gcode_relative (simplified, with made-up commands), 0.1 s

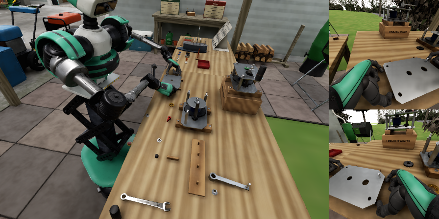R 380 216 856, -12 63 -77, 98 18 0, 39, tips 16 10 115, 15 83 116, 6 44 74, -10 40 66, -22 39 59. L 344 439 860, 12 -63 -77, -98 -18 0, 42, tips 15 -8 119, 15 -87 119, 6 -44 74, -10 -40 66, -21 -39 60. Base. Camera 662 -687 1447, -24 74 -62, 93 35 5

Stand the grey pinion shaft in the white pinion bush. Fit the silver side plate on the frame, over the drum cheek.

T1 G91 G1 X0.0 Y0.9 Z-0.1 A0.0 B0.0 C0.0 S38.2
T2 G91 G1 X0.2 Y-1.1 Z-0.1 A0.0 B0.0 C0.0 S42.6
